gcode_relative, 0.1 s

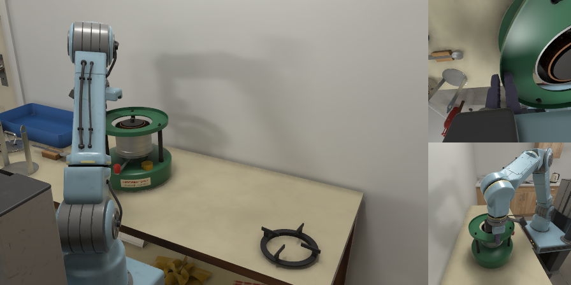R 491 334 203, 0 0 -100, 12 -99 0, 8. Camera -472 -569 668, 81 41 -41, 46 -89 1

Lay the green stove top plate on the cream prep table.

G91 G1 X0.0 Y-0.6 Z-0.3 A0.0 B0.0 C0.0 S9.0
